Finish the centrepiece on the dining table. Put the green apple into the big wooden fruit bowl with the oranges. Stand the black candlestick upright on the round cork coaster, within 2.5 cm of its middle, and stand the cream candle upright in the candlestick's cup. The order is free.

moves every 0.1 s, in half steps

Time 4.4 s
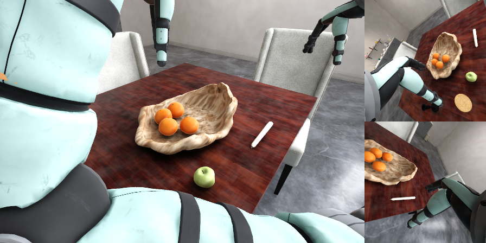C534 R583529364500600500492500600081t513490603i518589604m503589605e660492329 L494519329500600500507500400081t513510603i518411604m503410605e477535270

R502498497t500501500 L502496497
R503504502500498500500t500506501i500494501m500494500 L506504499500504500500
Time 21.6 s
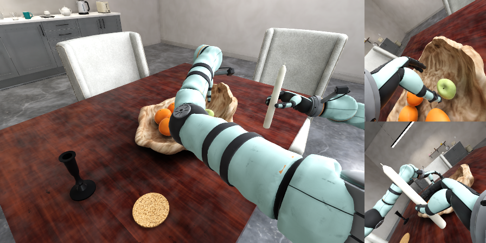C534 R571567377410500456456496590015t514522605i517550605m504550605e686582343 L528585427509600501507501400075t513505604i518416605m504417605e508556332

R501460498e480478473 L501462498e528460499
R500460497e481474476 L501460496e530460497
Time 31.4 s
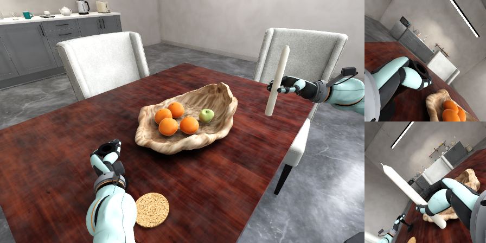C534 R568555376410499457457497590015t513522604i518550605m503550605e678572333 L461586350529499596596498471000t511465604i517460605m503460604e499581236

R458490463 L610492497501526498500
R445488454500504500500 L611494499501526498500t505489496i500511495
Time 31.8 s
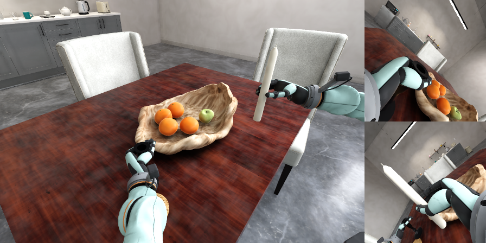C534 R555554365409499459459496591015t513522604i518550605m503550605e674568336 L485585351546497589589498454000t511465604i516460605m503460604e501580230

R435484444500502503500 L613494500500526500500
R433484450500504503500 L610496497500526497500
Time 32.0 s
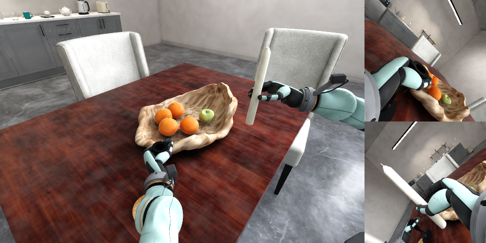C534 R548552359409498459459495591015t513522604i518550605m503550605e666575331 L497585351554497584584497446000t511465604i516460605m503460604e503581229

R433488450500504500500 L610498497500526497500
R430492450500504500500 L610500497500524500500
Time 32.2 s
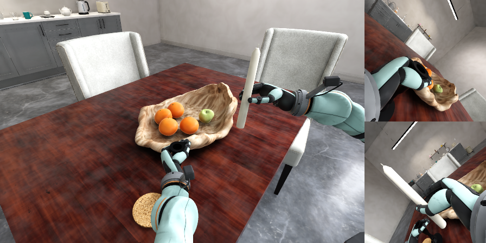C534 R540551354408498461461496592015t513522604i518550605m503550605e657579326 L509585351561496579579497439000t511465604i516460605m503460604e504582229

R428494453502504501500e422514464 L605498497500524500500
R428496456e434498478 L588496496500520500500
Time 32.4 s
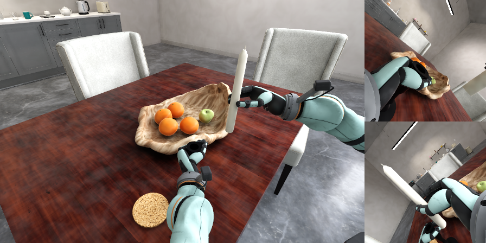C534 R532551349408497461462495592015t513522604i518550605m503550605e648581322 L520586350567496574574497433000t511465604i516460605m503460604e506584229

R434498461e442488487 L562494497500516500500
R447498470e455484494 L540492497
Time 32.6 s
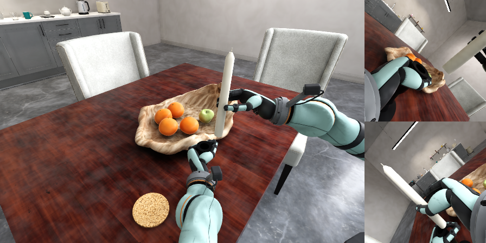C534 R525551345408497461462495592015t513522604i518550605m503550605e642580320 L525585350571496571571497429000t511465604i516460605m503460604e507585230

R462500481e470484500 L517496498498504499500
R480498490e483488502 L507496498
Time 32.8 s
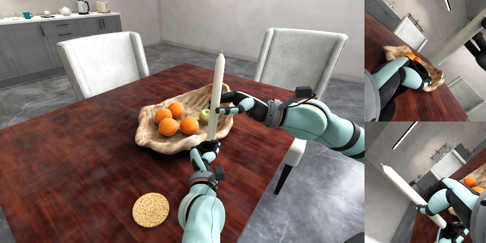C534 R521552343408497462462495592015t513522604i518550605m503550605e638578320 L526585350571495570570496429000t511465604i516460605m503460604e509586230

L504496498499502502500
hold
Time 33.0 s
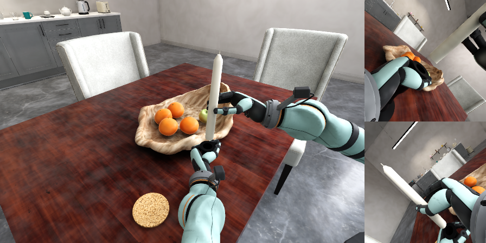C534 R520552343408498462462495592015t513522604i518550605m503550605e637578320 L526585350571496570570496429000t511465604i516460605m503460604e508586230

hold
hold
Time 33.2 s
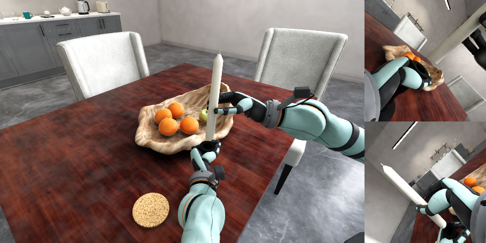C534 R520552343408498462462495592015t513522604i518550605m503550605e637578320 L526585350571496570570496428000t511465604i516460605m503460604e508586230

hold
hold
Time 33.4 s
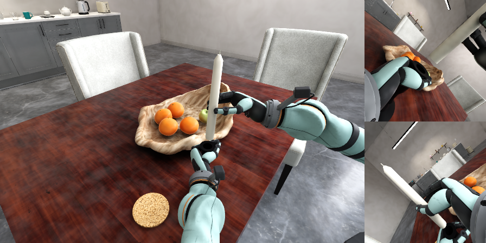C534 R520552343408498462462495592015t513522604i518550605m503550605e637578320 L526585350571496570570496428000t511465604i516460605m503460604e508586230

R506496499
L501498498
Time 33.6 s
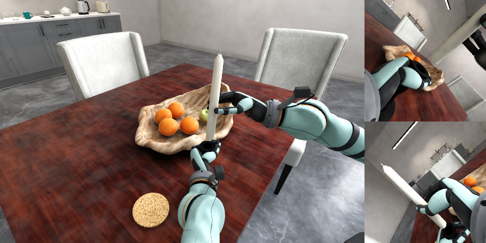C534 R521552343408498462462495592015t513522604i518550605m503550605e638578320 L526585350571496570570496428000t511465604i516460605m503460604e508586230

hold
hold
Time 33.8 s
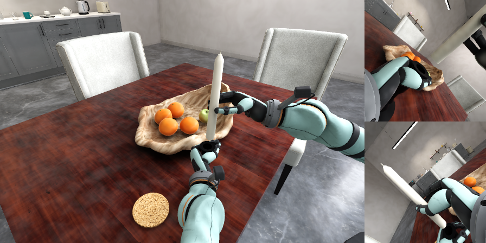C534 R521552343408498462462495592015t513522604i518550605m503550605e638578320 L526586350571496570570496428000t511465604i516460605m503460604e507585230

hold
R498504499
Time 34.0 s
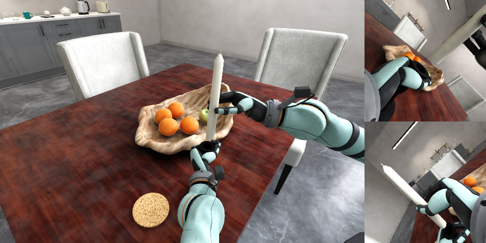C534 R521552343408498462462495592015t513522604i518550605m503550605e638578320 L526586350571496570570496428000t511465604i516460605m503460604e507585230

R494510498501500498500
R495512496
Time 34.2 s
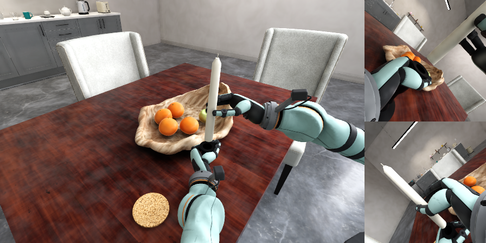C534 R519554343408498462462495592015t513522604i518550605m503550605e637578320 L526586350571496570570496428000t511465604i516460605m503460604e507585230

R500514497500500497500
R502512497e502498504
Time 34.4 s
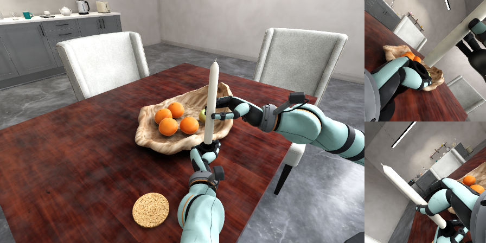C534 R519556343408499462462495592015t513522604i518550605m503550605e637578320 L526586350571496570570496428000t511465604i516460605m503460604e507585230

R502510497e503498502
R502510497e501502498
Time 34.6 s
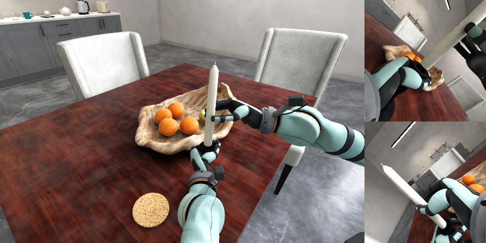C534 R519557343408499462462495592015t513522604i518550605m503550605e638578320 L526585350571496570570496428000t511465604i516460605m503460604e507585230

R504510498e501502498
hold
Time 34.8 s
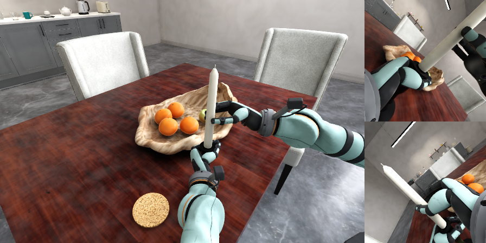C534 R519559343408499462462495592015t513522604i518550605m503550605e638578320 L526585350571496570570496428000t511465604i516460605m503460604e507585230

hold
R502498497
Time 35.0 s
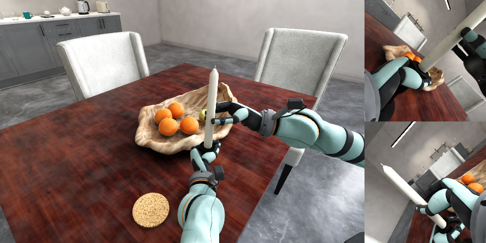C534 R519559343408499462462495592015t513522604i518550605m503550605e638578320 L526586350571496570570496428000t511465604i516460605m503460604e507585230

hold
hold
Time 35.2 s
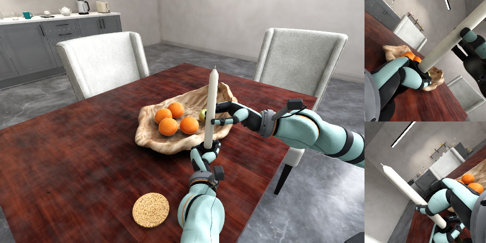C534 R519559343408499462462495592015t513522604i518550605m503550605e638578320 L526586350571496570570496428000t511465604i516460605m503460604e507585230

R501500498
R501504498
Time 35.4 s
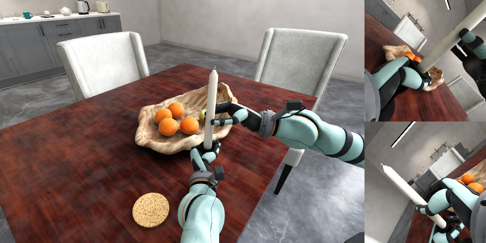C534 R519559343408499462462495592015t513522604i518550605m503550605e638578320 L526586350571496570570496428000t511465604i516460605m503460604e507585230

R501506498
R500508497
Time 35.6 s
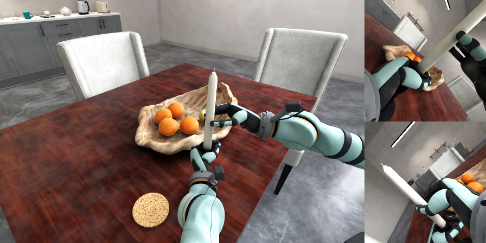C534 R519561343408499462462495592015t513522604i518550605m503550605e638579320 L526586350571496570570496428000t511465604i516460605m503460604e507585230

R501508496
R502508497
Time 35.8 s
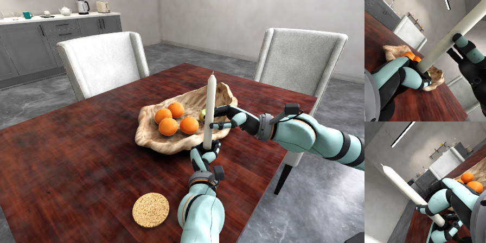C534 R519562343408499462462495592015t513522604i518550605m503550605e638579319 L526586350571496570570496428000t511465604i516460605m503460604e507585230

R502508497
R504508498
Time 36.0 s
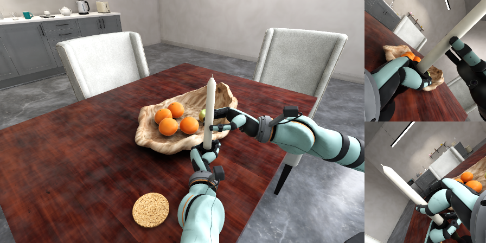C534 R519563343408499462462495592015t513522604i518550605m503550605e638579319 L526586350571496570570496428000t511465604i516460605m503460604e507585230

R504508498
R501508498
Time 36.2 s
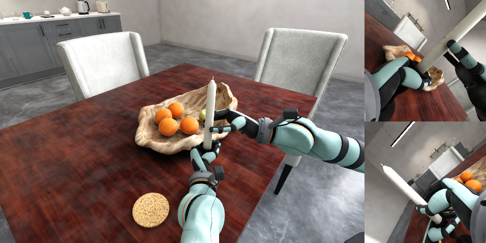C534 R519565343408499462462495592015t513522604i518550605m503550605e638580319 L526586350571496570570496428000t511465604i516460605m503460604e507585230

R501508498
R502508497
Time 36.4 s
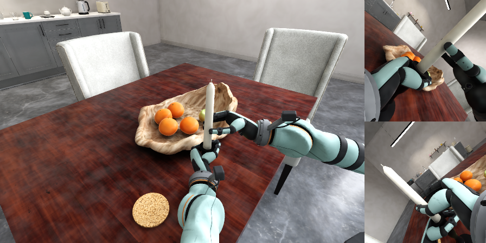C534 R519566343408499462462495592015t513522604i518550605m503550605e638580318 L526586350571496570570496428000t511465604i516460605m503460604e507585230

R502508497
R502496497
